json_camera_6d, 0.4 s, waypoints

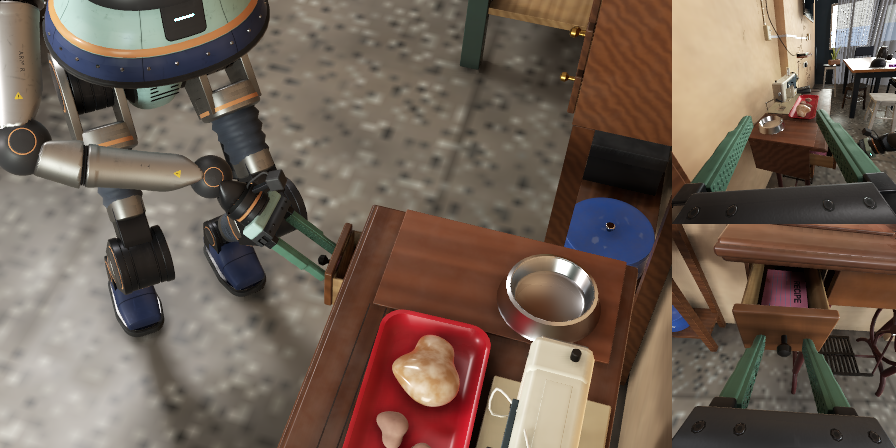R -17 58 1774, 78 58 23, -33 70 -63, 46. L 206 -453 1700, 3 79 -61, -100 2 -3, 80. Camera 1404, 2 -66 -75
{"right": {"position": [-0.017, 0.058, 1.774], "rotation": [0.528, -0.411, -0.743, -0.333, 0.704, -0.627], "gripper": 0.046}, "left": {"position": [0.206, -0.453, 1.700], "rotation": [0.017, -0.607, -0.795, -0.999, 0.016, -0.034], "gripper": 0.080}}

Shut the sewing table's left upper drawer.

{"right": {"position": [0.049, 0.074, 1.760], "rotation": [0.527, -0.412, -0.744, -0.334, 0.704, -0.627], "gripper": 0.046}, "left": {"position": [0.206, -0.453, 1.700], "rotation": [0.017, -0.607, -0.794, -0.999, 0.016, -0.033], "gripper": 0.080}}
